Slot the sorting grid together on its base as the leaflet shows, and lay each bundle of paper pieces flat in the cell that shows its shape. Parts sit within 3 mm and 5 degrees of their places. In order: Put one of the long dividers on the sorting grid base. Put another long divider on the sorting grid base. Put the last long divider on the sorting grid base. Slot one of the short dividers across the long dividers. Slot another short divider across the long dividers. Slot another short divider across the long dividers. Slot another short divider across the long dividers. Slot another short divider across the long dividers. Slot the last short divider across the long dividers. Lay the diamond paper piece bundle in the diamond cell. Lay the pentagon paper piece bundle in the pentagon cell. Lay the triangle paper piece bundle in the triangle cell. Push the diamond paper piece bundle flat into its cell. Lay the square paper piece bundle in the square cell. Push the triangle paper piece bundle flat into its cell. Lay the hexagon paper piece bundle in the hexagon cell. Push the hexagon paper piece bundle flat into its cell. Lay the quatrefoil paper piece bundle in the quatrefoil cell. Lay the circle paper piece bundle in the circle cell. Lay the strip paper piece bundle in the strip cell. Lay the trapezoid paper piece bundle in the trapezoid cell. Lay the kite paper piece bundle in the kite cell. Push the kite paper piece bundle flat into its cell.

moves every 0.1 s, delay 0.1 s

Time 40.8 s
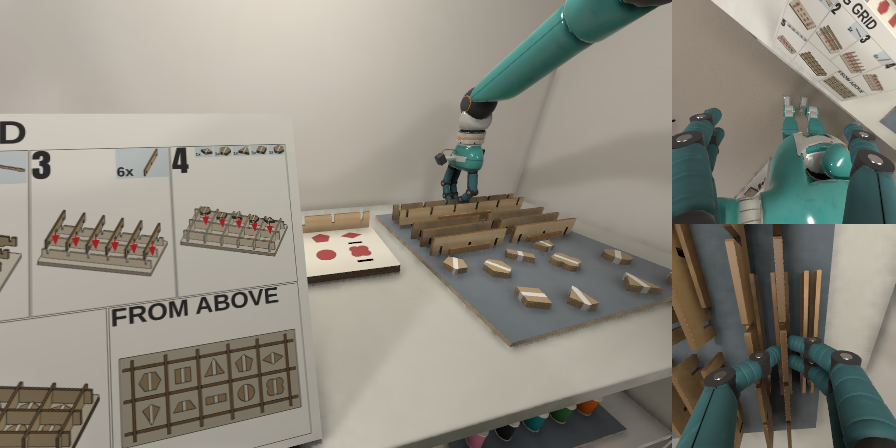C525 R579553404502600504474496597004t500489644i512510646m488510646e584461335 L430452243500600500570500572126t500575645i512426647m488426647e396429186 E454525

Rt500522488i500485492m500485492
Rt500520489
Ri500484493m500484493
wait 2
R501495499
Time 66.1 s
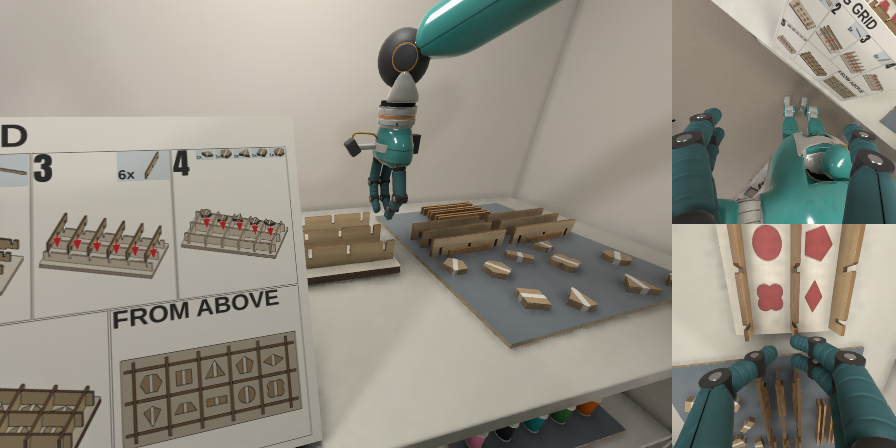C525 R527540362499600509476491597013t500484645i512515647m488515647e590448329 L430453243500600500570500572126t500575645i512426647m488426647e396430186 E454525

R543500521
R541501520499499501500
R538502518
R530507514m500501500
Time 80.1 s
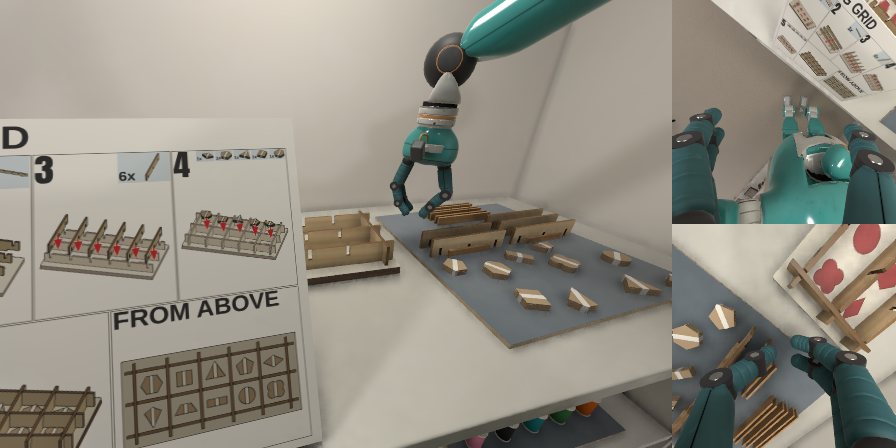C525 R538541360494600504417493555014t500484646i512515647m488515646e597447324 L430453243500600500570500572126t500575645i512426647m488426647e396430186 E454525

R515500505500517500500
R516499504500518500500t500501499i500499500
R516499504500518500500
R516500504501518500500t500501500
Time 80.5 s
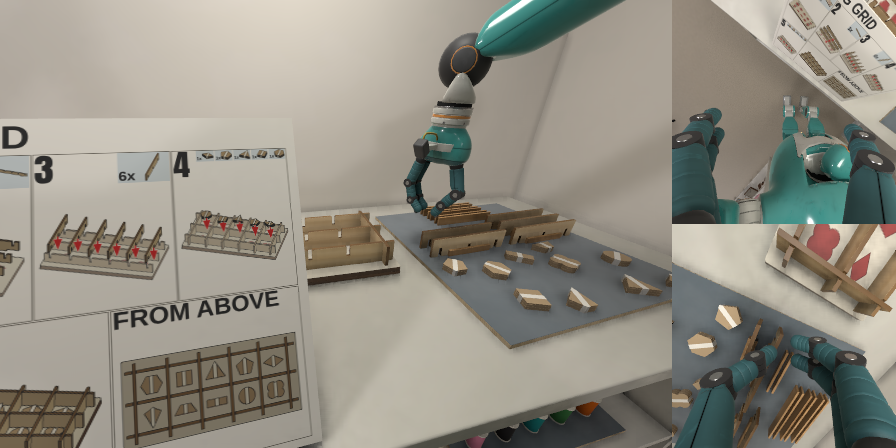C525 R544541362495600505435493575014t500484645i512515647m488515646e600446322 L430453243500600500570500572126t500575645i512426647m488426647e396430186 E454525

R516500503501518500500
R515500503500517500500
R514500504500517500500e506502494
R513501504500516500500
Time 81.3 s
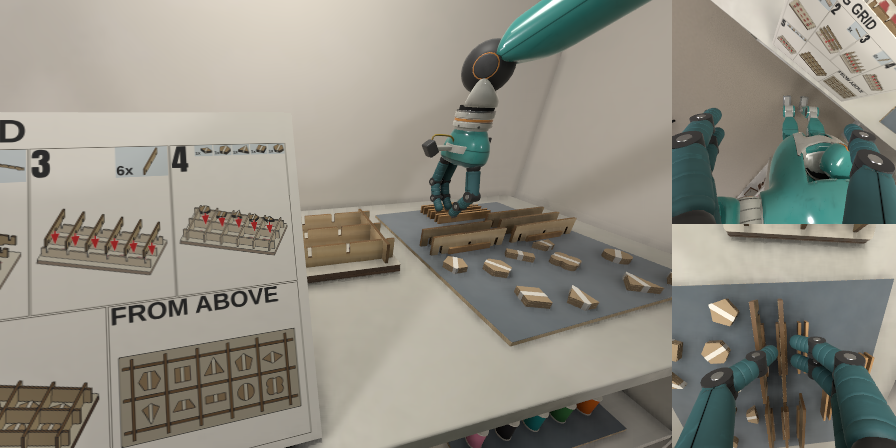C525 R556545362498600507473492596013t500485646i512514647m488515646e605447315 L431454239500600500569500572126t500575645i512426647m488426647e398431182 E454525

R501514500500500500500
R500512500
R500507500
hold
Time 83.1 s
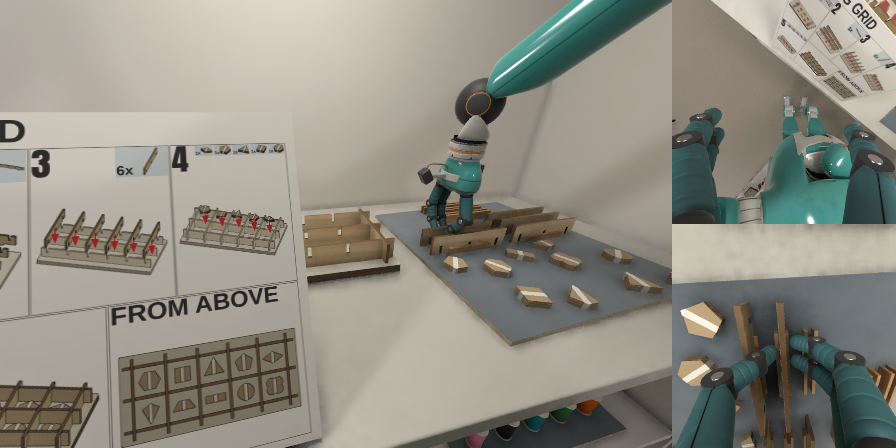C525 R556556362498600507474492596013t500485646i512514647m488515646e600450320 L431454239500600500569500572126t500575645i512426647m488426647e398432182 E454525

Ri500495500m500496500
Rt500506500i500495500m500496500
Rt500506500i500495500m500496500
Rt500501500i500499500m500496501
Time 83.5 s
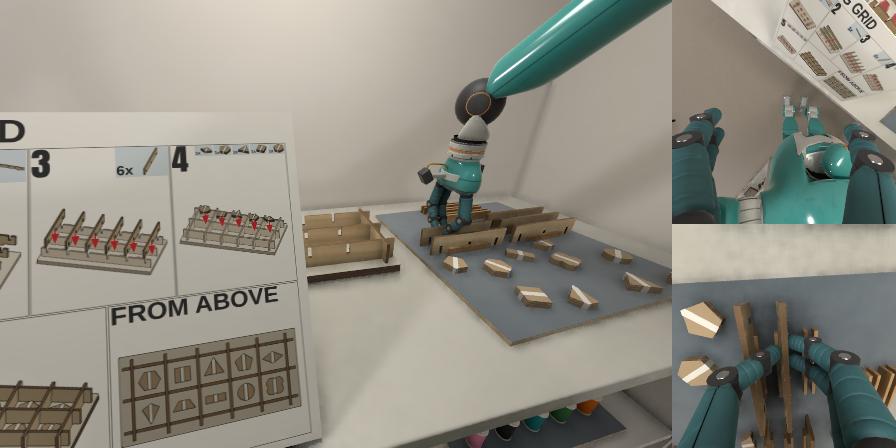C525 R556556362498600507474492596004t500490646i512510647m488511646e600450320 L431454239500600500569500572126t500575645i512426647m488426647e398432182 E454525

Rt500502499i500498499m500499500
Rt500511495i500492496m500494497
Rt500520489i500485493m500487493
Rt500525486i500481491m500482491
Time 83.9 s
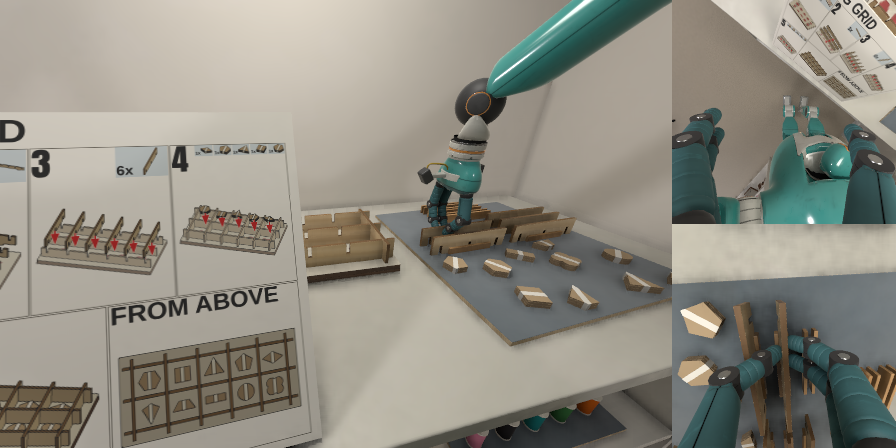C525 R556556362498600507474492596002t500491646i512509647m488510647e600450320 L431454239500600500569500572126t500575645i512426647m488426647e398432182 E454525

Ri500481491
hold
hold
R500495500
R499489500
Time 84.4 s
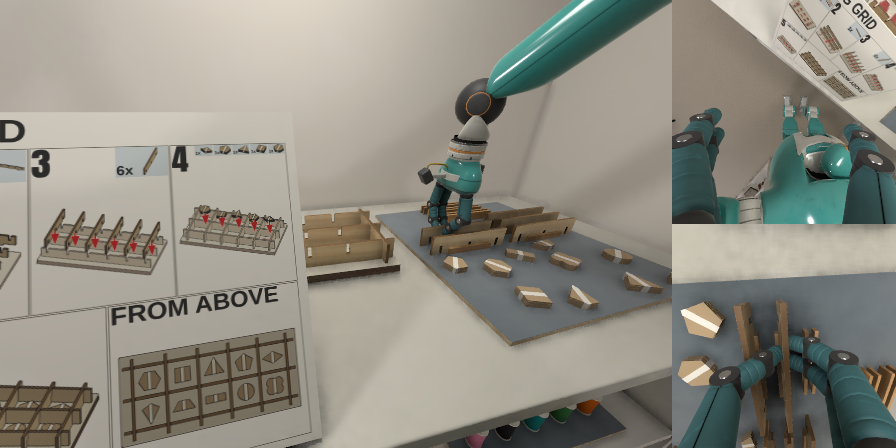C525 R556556362498600507474492596000t500492645i512509646m488509646e600450320 L431454239500600500569500572126t500575645i512426647m488426647e398432182 E454525

R499483500
R500480500
R500475500
R499471500500499500500
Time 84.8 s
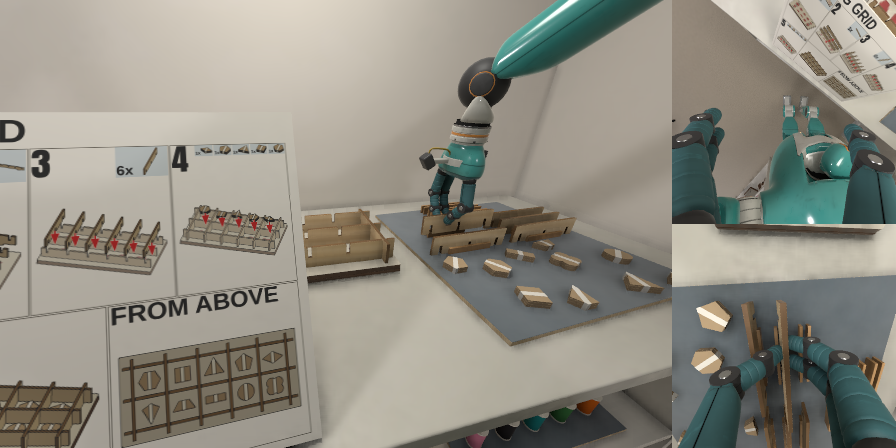C525 R556549362498600508474492596000t500492645i512509646m488509646e603448317 L431454239500600500569500572126t500575645i512426647m488426647e398432182 E454525

R493474498500494500500
R487482496500489500500
R482491495500485500500
R479498494499483499500
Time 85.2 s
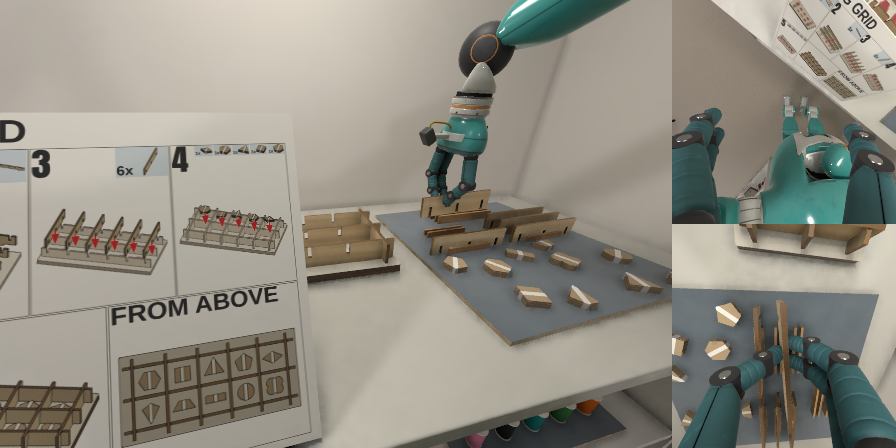C525 R552539361497600508464492593000t500492645i512509646m488509646e605446314 L431454239500600500569500572126t500575645i512426647m488426647e398432183 E454525

R478501494499482499500
R478500494500481500500
R478499495500481500500
R477499495500482500500
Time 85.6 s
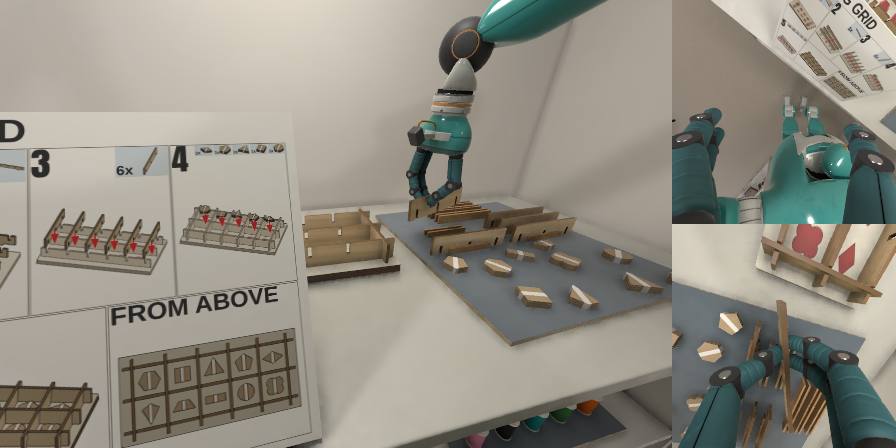C525 R543539359496600506439492579000t500492645i512509646m488509646e602447318 L431454239500600500569500572126t500575645i512426647m488426647e398432182 E454525

R476500495500482500500
R476501494500481500500
R477501494500481500500e486500510
R477500494500482501500e486499509
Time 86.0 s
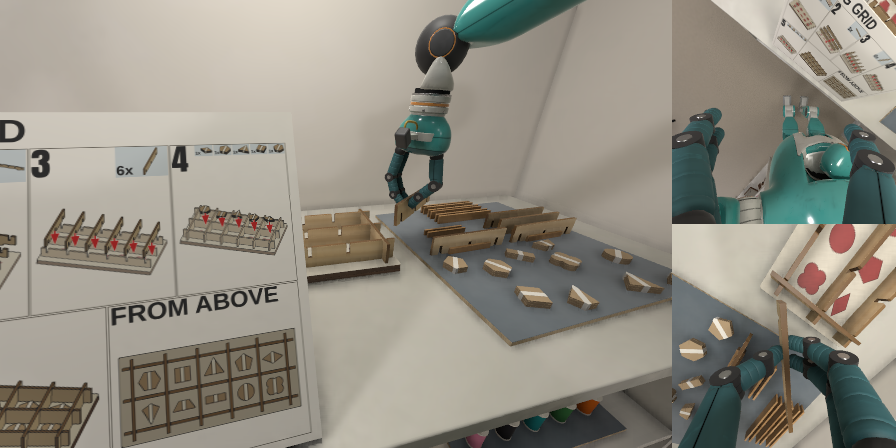C525 R533539356494600504420493559000t500492645i512509646m488509646e597449322 L431454239500600500569500572126t500575645i512426647m488426647e398432182 E454525

R477499494500482501500
R478502493499482500500
R477499495500482500500
R478500495500482500500
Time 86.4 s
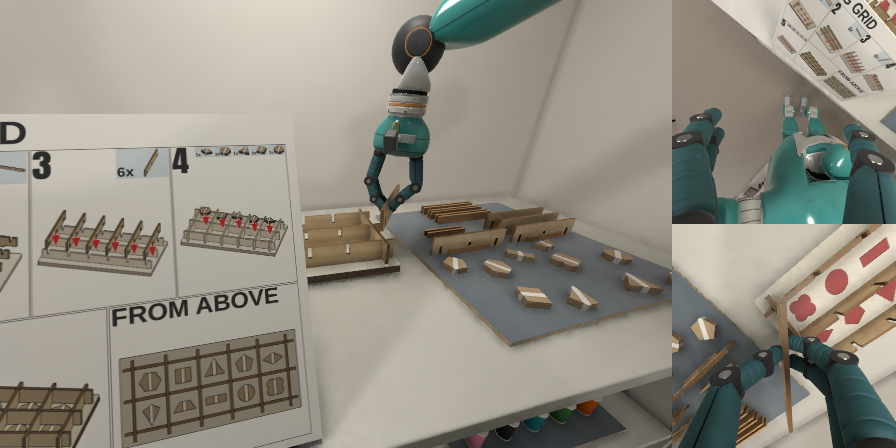C525 R522537357493600502407492536000t500492645i512509646m488509646e590447329 L430452243500600500570500572126t500575645i512426647m488426647e396430186 E454525

R478500494500482500500
R478500494500481500500
R478500494500481500500
R478500494500482500500t500522488m500482491
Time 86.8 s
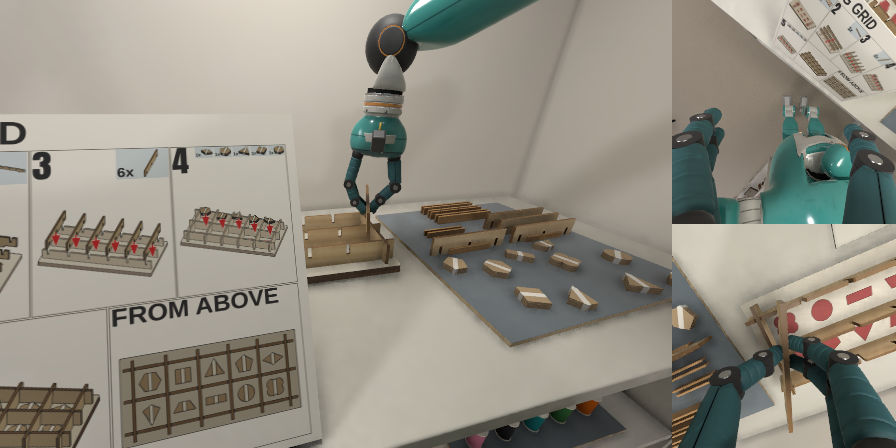C525 R512537354493600500401493508000t500492645i512509646m488509646e582448333 L430452243500600500570500572126t500575645i512426647m488426647e396430186 E454525

R480500495500484500500
R482500496500486500500
R487503497500489500500e487500504
R490507498500492500500e488500504
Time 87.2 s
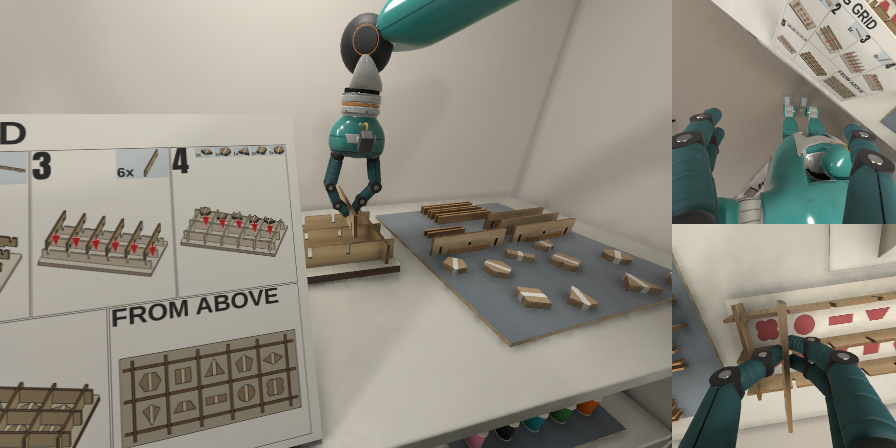C525 R503538352493600498402493483000t500492645i512509646m488509646e574450337 L430452243500600500570500572126t500575645i512426647m488426647e396429186 E454525

R494509499
R499511498500499500500
R499502500
hold
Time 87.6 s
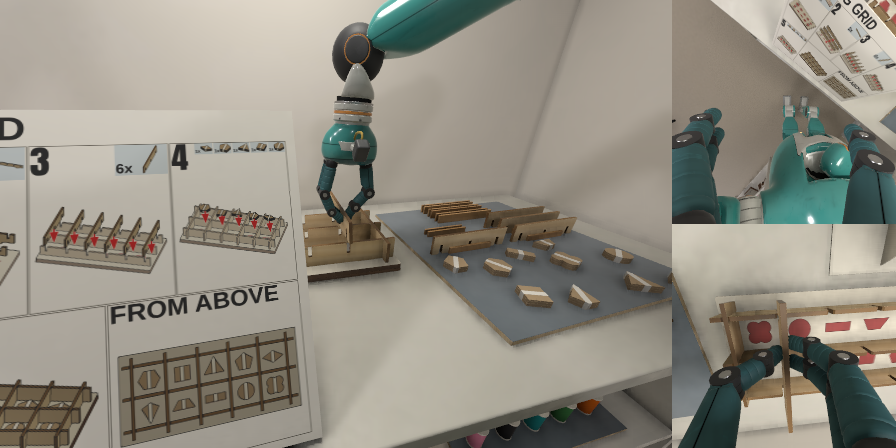C525 R503542348493600498402493479000t500492645i512509646m488509646e573452334 L431454239500600500569500572126t500575645i512426647m488426647e398431183 E454525

hold
hold
R501501502500500503500
R502502502499500505500
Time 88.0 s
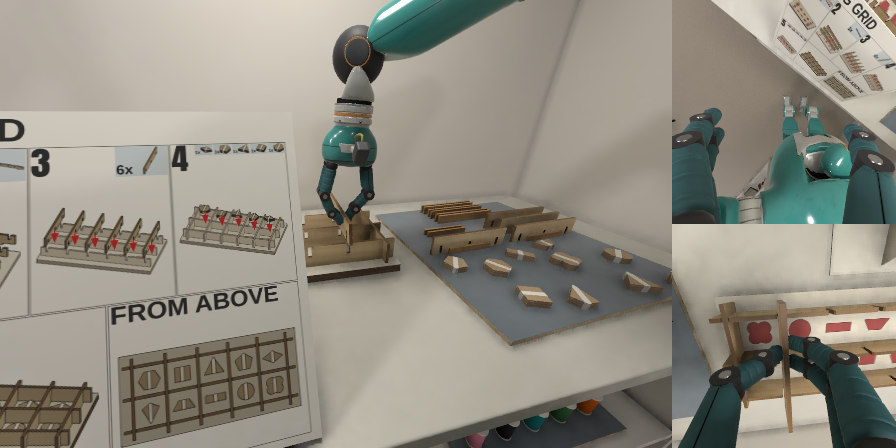C525 R502543348492600498402492479000t500492645i512509646m488509646e573452335 L431454239500600500569500572126t500575645i512426647m488426647e398431183 E454525

R503503501
R501503501500501501500
R500504500
R499505499
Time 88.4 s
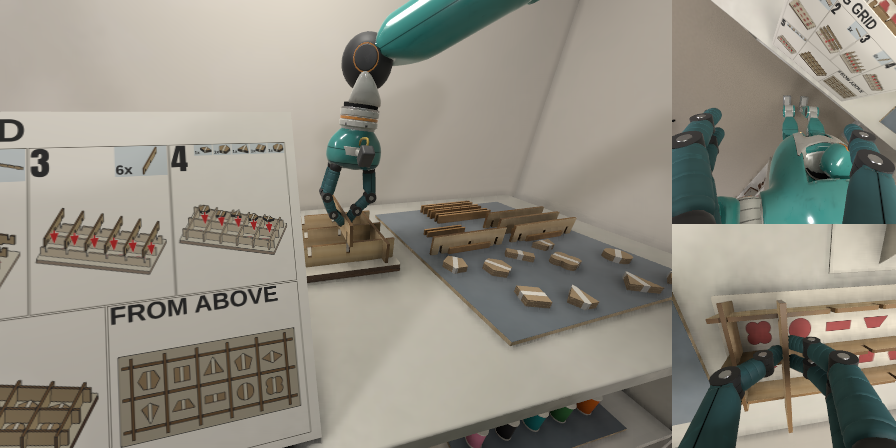C525 R503544349488599498403488480000t500492645i512509646m488509646e575453334 L431454239500600500569500572126t500575645i512426647m488426647e398432183 E454525

R500505499
R500505500
R500506500
R500506500
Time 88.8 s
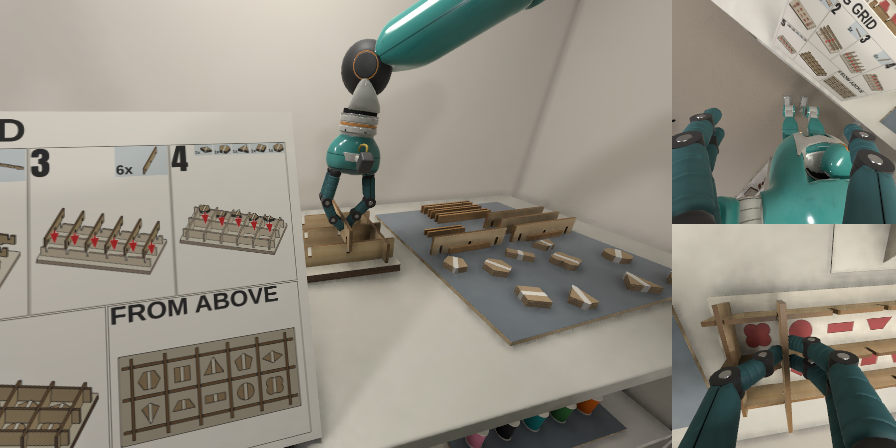C525 R503546348488599498403488480000t500492645i512509646m488509646e574453334 L431454239500600500569500572126t500575645i512426647m488426647e398431183 E454525

R500505500
R500504500
R500504500m500481490
R500503499
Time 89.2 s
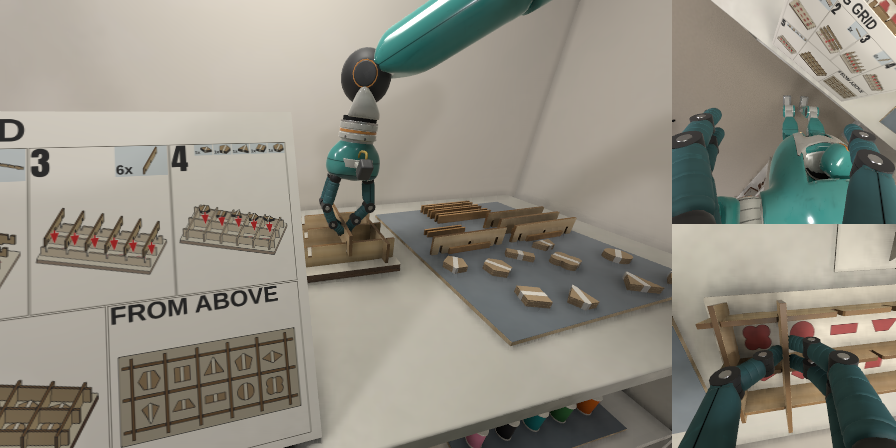C525 R503548348488599498403488480000t500492645i512509646m488509646e574454335 L431454239500600500569500572126t500575645i512426647m488426647e398431183 E454525

R500503499
hold
R500502500
R500502501
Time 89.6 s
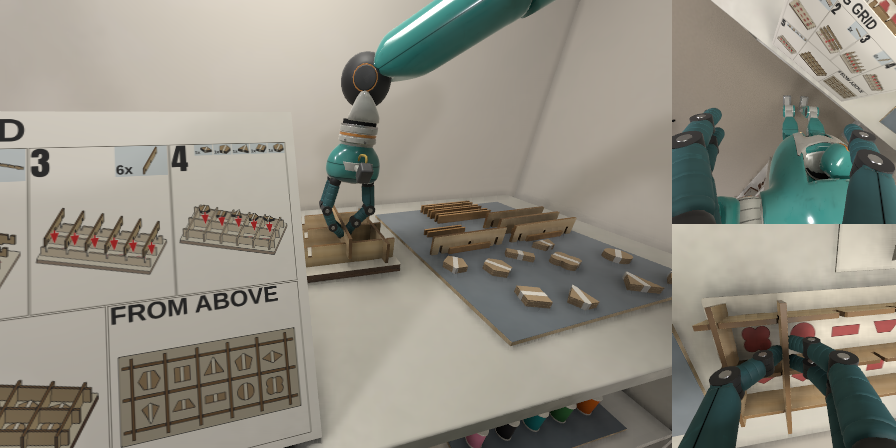C525 R503549348488599498403488480000t500492645i512509646m488509646e573455335 L431454239500600500569500572126t500575645i512426647m488426647e398431183 E454525

R501503500
hold
R500502500
hold
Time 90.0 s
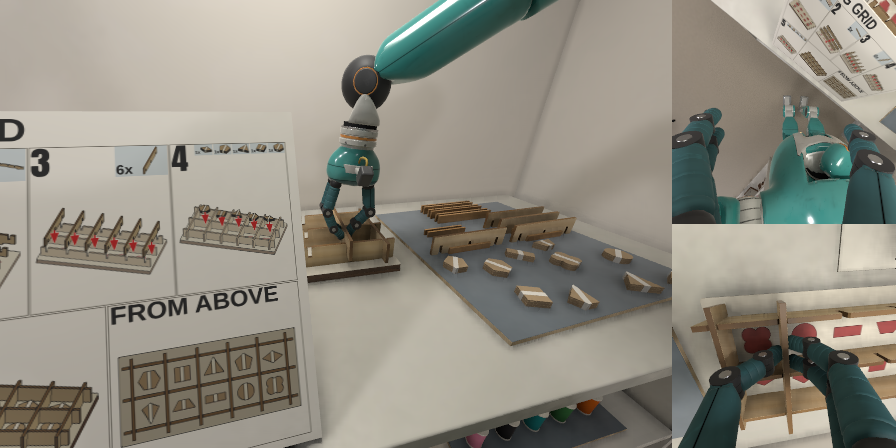C525 R503550348488599498403488480000t500492645i512509646m488509646e573455335 L431454239500600500569500572126t500575645i512426647m488426647e398432183 E454525

hold
hold
R500502500
R500503500
R500504500
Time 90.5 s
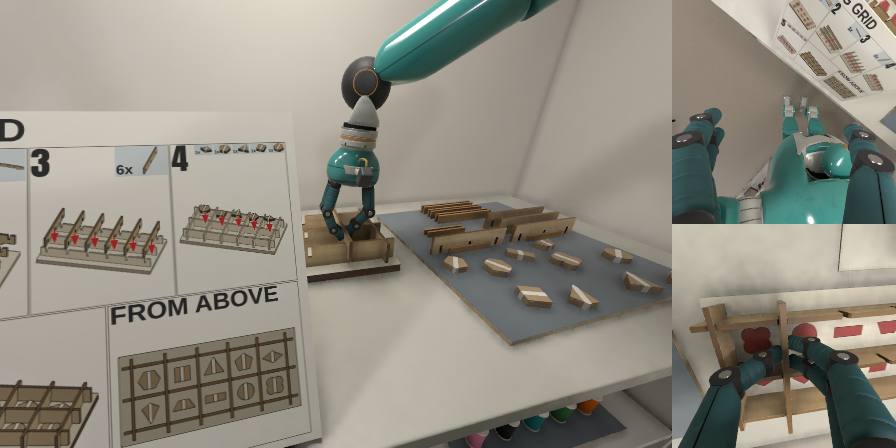C525 R503551348488599498403488480000t500492645i512509646m488509646e573455335 L431454239500600500569500572126t500575645i512426647m488426647e398431183 E454525

R500505500
R500505500
R500504500
R500503500
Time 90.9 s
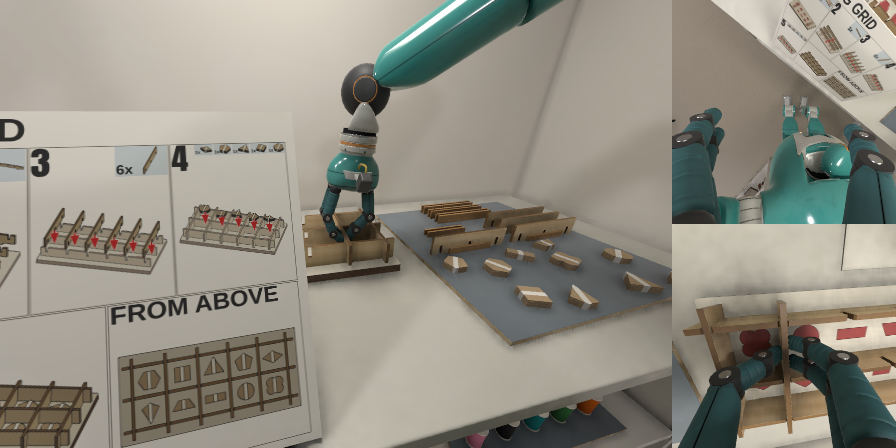C525 R503553348488599498403488480000t500492645i512509646m488509646e572456336 L431454239500600500569500572126t500575645i512426647m488426647e398431183 E454525

R500503501
R500503501
R500502500
hold
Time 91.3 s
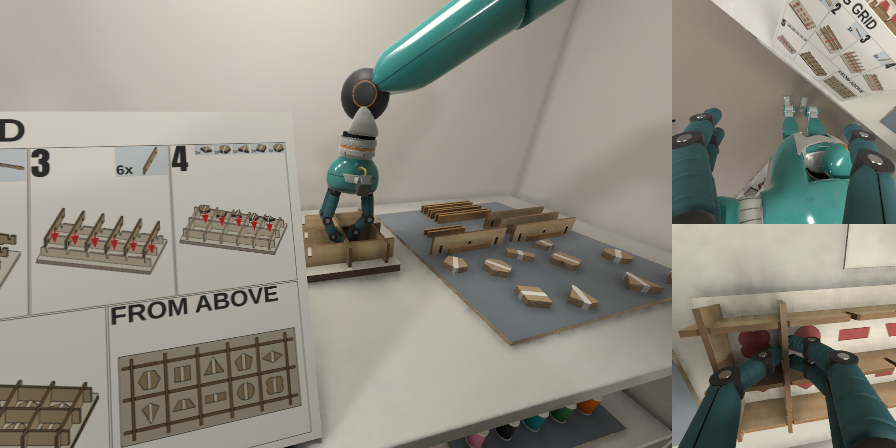C525 R503554349488599498403488480000t500492645i512509646m488509646e572457336 L431454239500600500569500572126t500575645i512426647m488426647e398431183 E454525

hold
R500501500
Rt500516492i500486494m500485493
Rt500506498i500495498m500495498
Rt500499500i500501500m500501500
R500501500t500498500i500502500m500502500
Rt500497500i500503500m500503500
Rt500496500i500504500m500504500
Rt500494500i500505500m500505500
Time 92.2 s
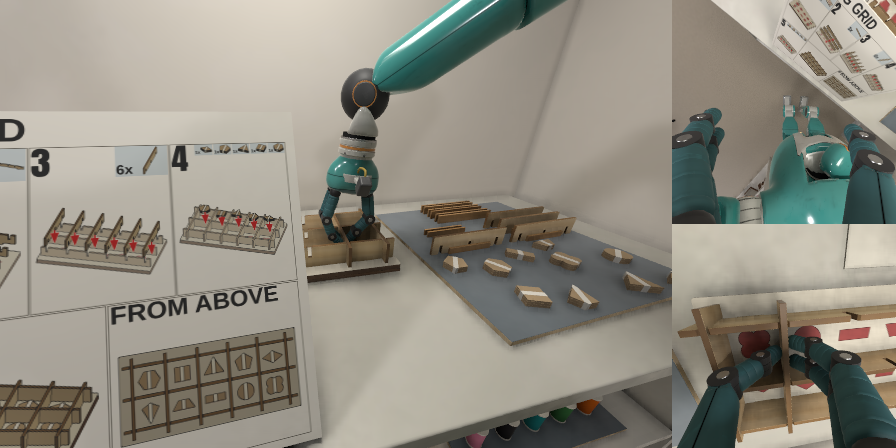C525 R503554349488599498403488480006t500489646i512512647m488512646e572457336 L431454239500600500569500572126t500575645i512426647m488426647e398432183 E454525

Ri500503500m500502500
Rm500501500
hold
hold
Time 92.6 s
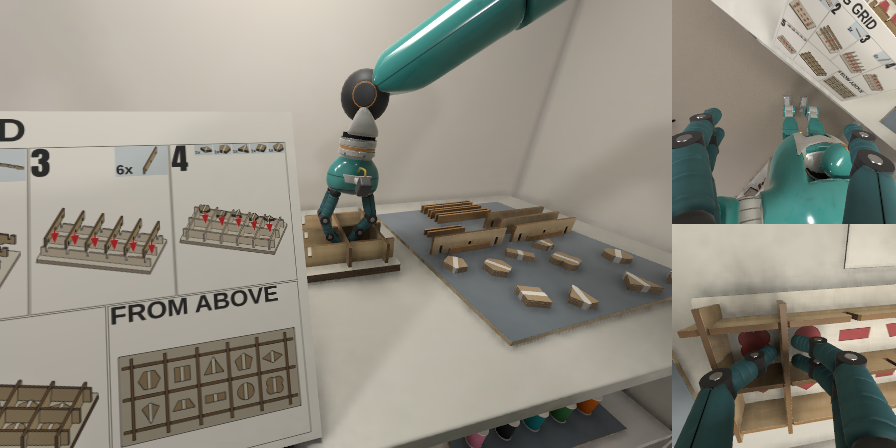C525 R503554349488599498403488480015t500483646i512515647m488515646e572457336 L431454239500600500569500572126t500575645i512426647m488426647e398431183 E454525

hold
R500493500
R500486500
R500481501
R501479501
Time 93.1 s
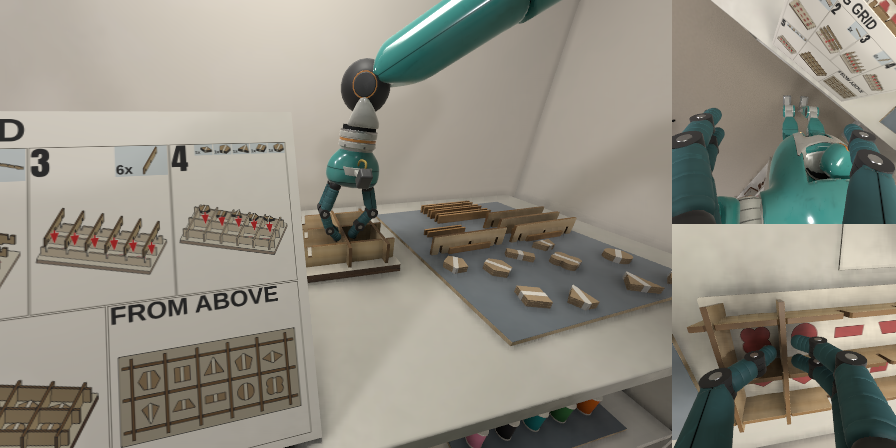C525 R503550349488599498403488480015t500483646i512515647m488515646e573456335 L431454239500600500569500572126t500575645i512426647m488426647e398431183 E454525

R506480500500504500500
R513484499500510500500
R518490500500514500500
R521496501500516500500
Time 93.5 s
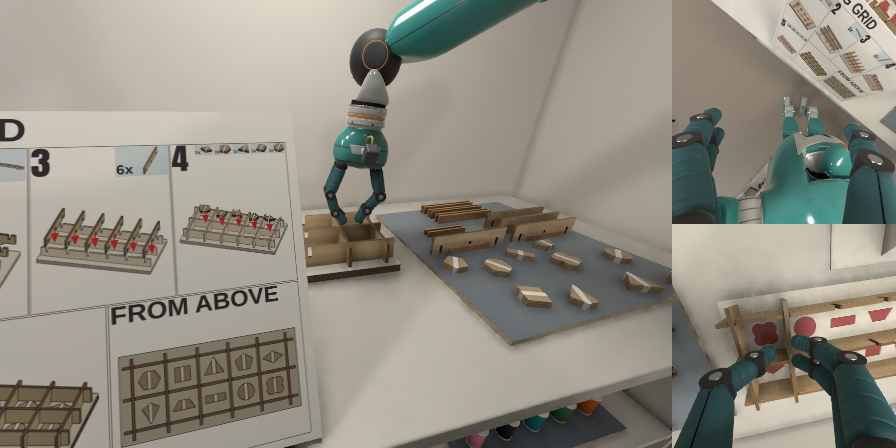C525 R507542349488599499401488490015t500483646i512515647m488515646e578452333 L431454239500600500569500572126t500575645i512426647m488426647e398431183 E454525

R523500502500518499500
R523500502500518499500
R524500501499518499500
R524500501499518499500
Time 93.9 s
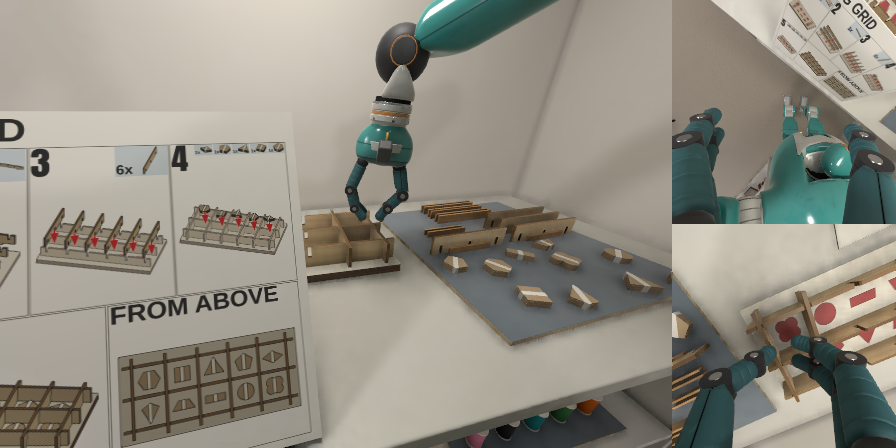C525 R518542349489599502403489519015t500483646i512515647m488515646e588450328 L431454239500600500569500572126t500575645i512426647m488426647e398432183 E454525

R524500502500518499500
R523500502500518500500t500501500i500499500
R523500502500518500500
R523500503500518499500
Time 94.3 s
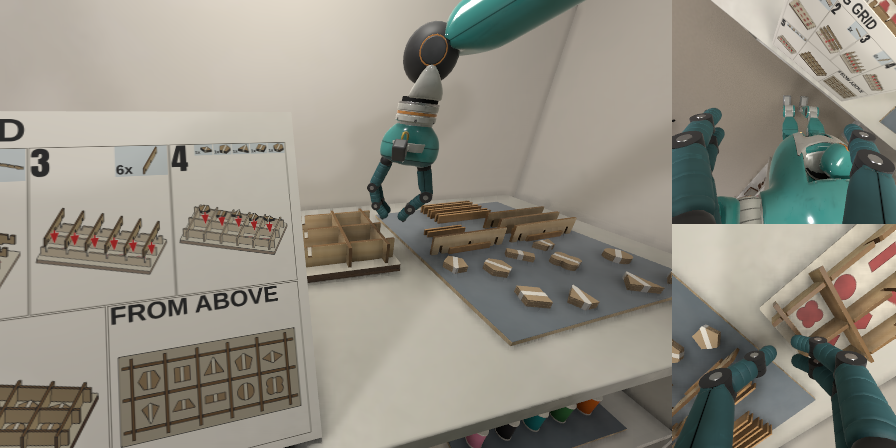C525 R527542350490599505410489542015t500484646i512515647m488515646e594449325 L431454239500600500569500572126t500575645i512426647m488426647e398432183 E454525

R523500502499518499500
R523500501499518500500
R523500502500518500500
R522500502500518499500m500499500
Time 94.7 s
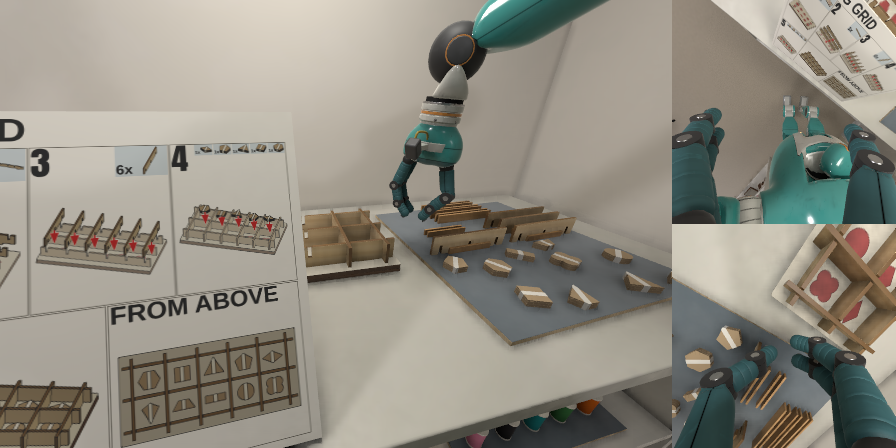C525 R537542351492600506425490565014t500484646i512515647m488515646e600448320 L431454239500600500569500572126t500575645i512426647m488426647e398432183 E454525

R522500502499517499500
R523500502499517500500
R523500502500518500500
R522499502500518499500
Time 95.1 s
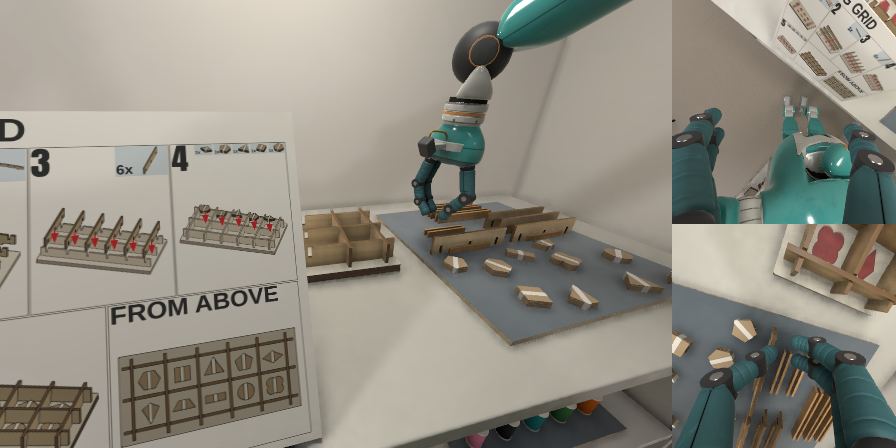C525 R548542352495600507447491585013t500484646i512515647m488514646e606446314 L431454239500600500569500572126t500575645i512426647m488426647e398431183 E454525

R521499502499517499500
R520500502499516500500t500501500
R517506502500514500500
R512511502500510500500
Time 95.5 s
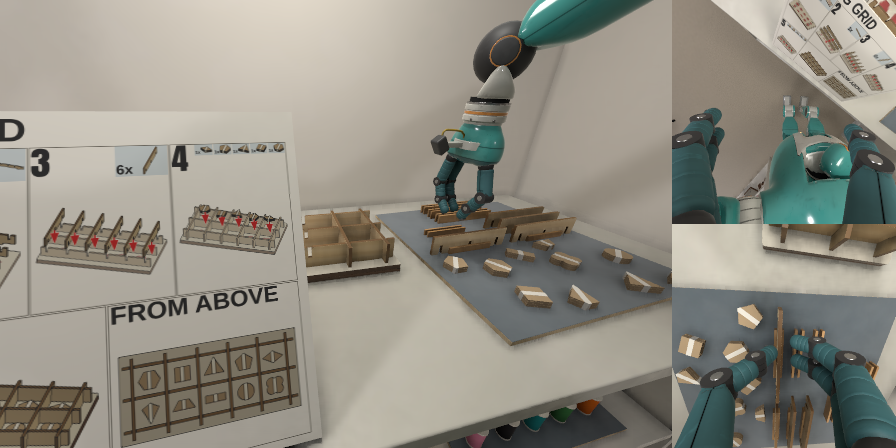C525 R556542353497600507467492594013t500485646i512515647m488514646e609445311 L431454239500600500569500572126t500575645i512426647m488426647e398431183 E454525

R507515501500505500500
R503516500
R501514500
R500511500
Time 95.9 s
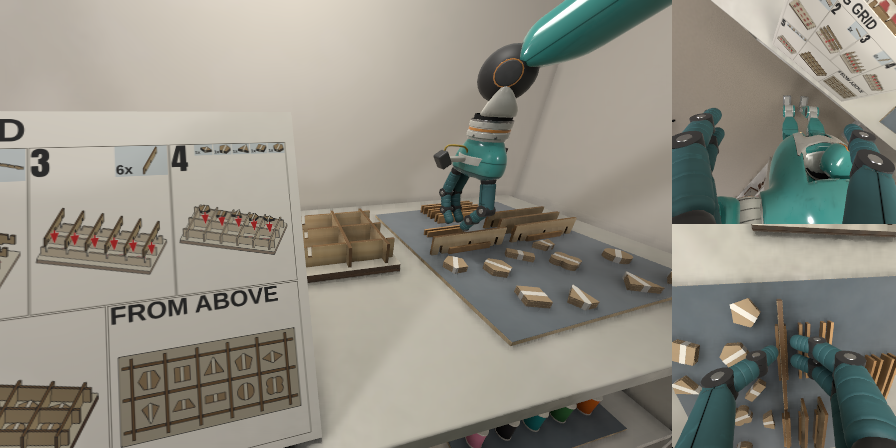C525 R559548353498600507474492596012t500485646i512515647m488514646e608445312 L431454239500600500569500572126t500575645i512426647m488426647e398432183 E454525

R500507500
hold
hold
hold
R500503499
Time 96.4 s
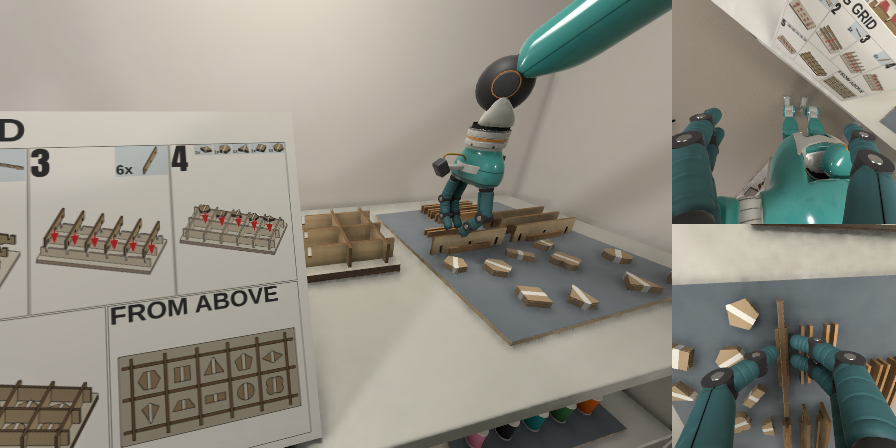C525 R559551353498600508474492596012t500485646i512515647m488514646e607446313 L431454239500600500569500572126t500575645i512426647m488426647e398431183 E454525

R500507499500501500500
R500509500
R501508500
R501507500
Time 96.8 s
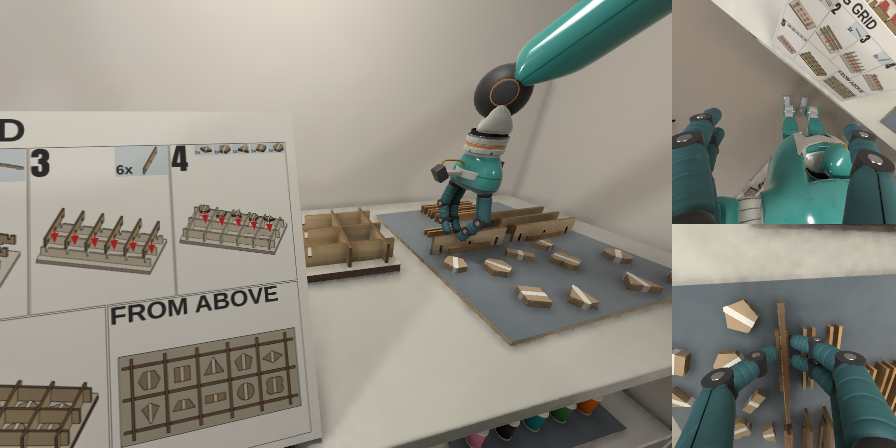C525 R559554353498600508474492596012t500485646i512515647m488514646e606447314 L431454239500600500569500572126t500575645i512426647m488426647e398431183 E454525

R500506500
R500505500
R500503500
R500502501
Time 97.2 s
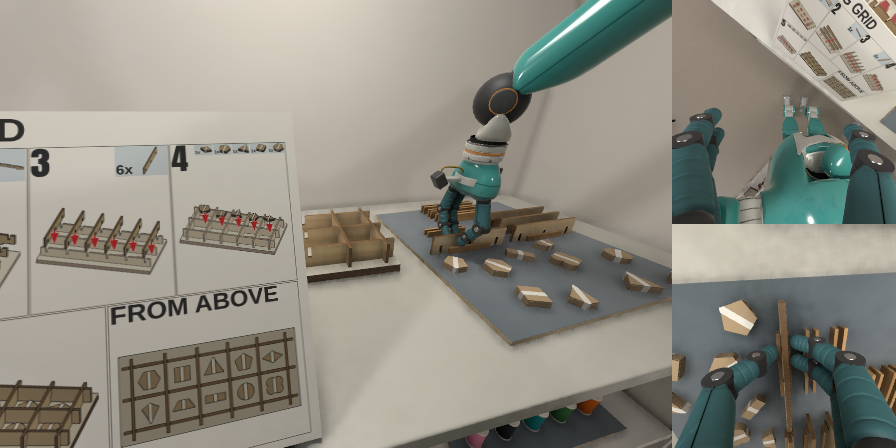C525 R559556353498600508474492596012t500485646i512515647m488514646e605448316 L431454239500600500569500572126t500575645i512426647m488426647e398431183 E454525

hold
R500501500
Rt500504500i500496500m500497500
Rt500505500i500495500m500496500
Rt500505500i500495500m500496500
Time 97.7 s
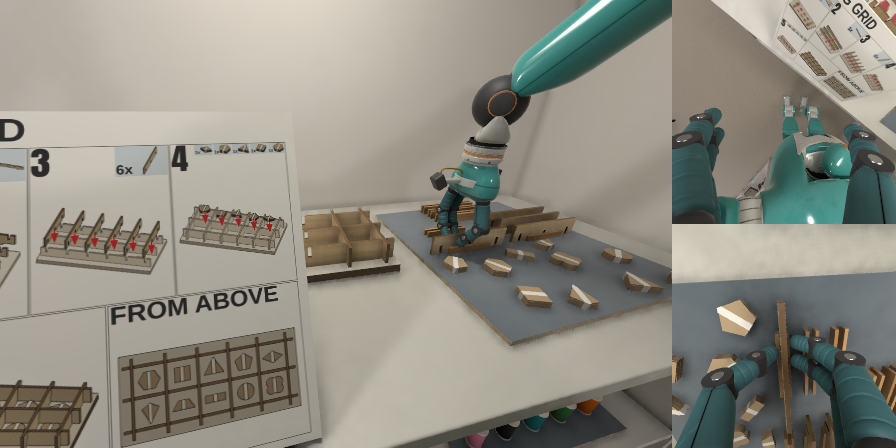C525 R559557353498600508474492596011t500486646i512514647m488514646e604448316 L431454239500600500569500572126t500575645i512426647m488426647e398431183 E454525

Rt500505500i500495500m500496500
Rt500501500i500497500m500496500
Rt500502499i500498499m500499500
Rt500511495i500492496m500494497
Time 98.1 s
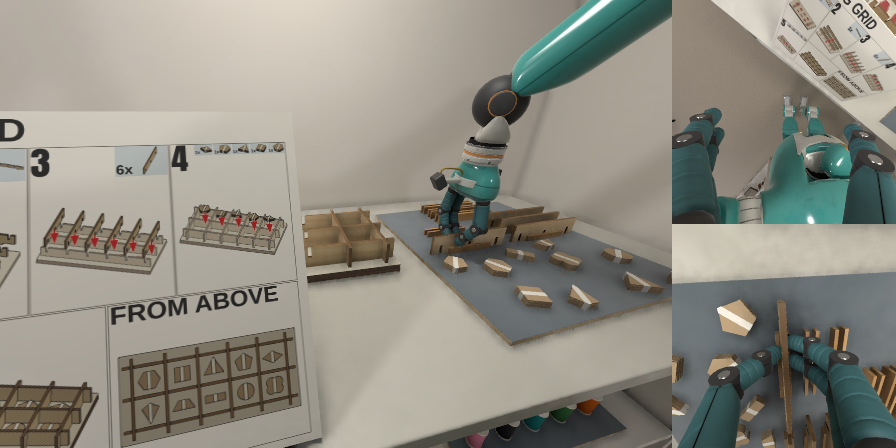C525 R559556353498600508474492596003t500490646i512510647m488510647e604448316 L431454239500600500569500572126t500575645i512426647m488426647e398432183 E454525

Rt500520490i500486493m500488494
Rt500525486i500481491m500483492
Rt500523486m500483492
Ri500481491
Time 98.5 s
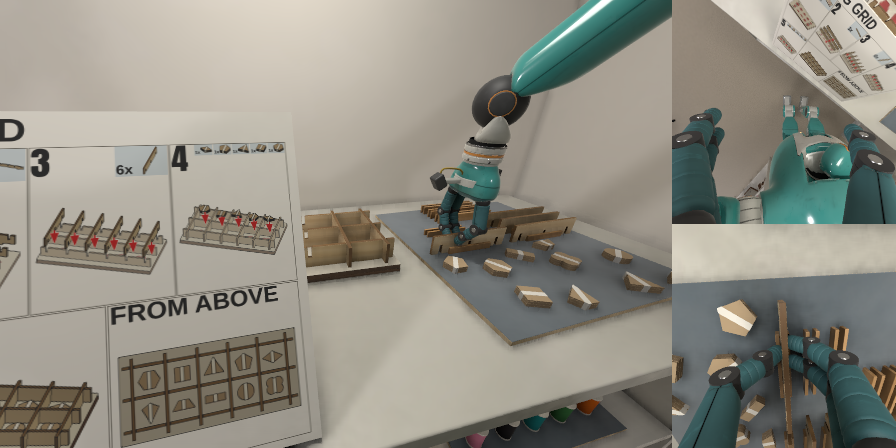C525 R559557353498600508474492596000t500492645i512509646m488509646e604448316 L431454239500600500569500572126t500575645i512426647m488426647e398432183 E454525

hold
Rt500522487
R500499500
R500494500
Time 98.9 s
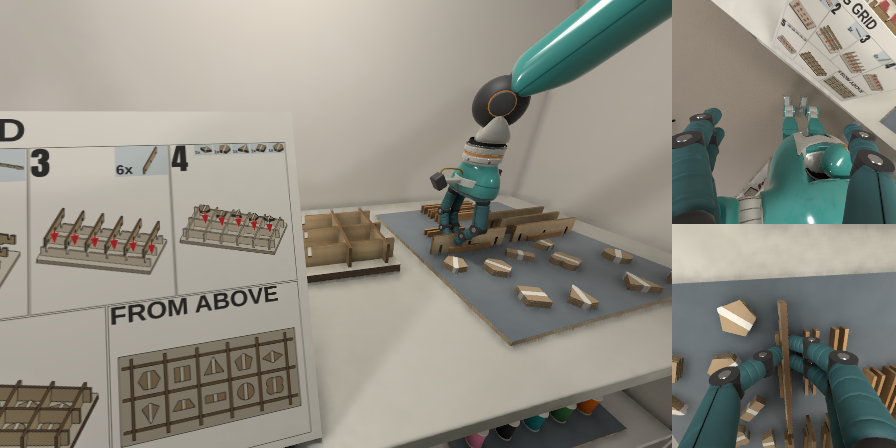C525 R559557353498600508474492596000t500492645i512509646m488509646e604448316 L431454239500600500569500572126t500575645i512426647m488426647e398431183 E454525

R500489500
R500484499
R500480499
R500474500
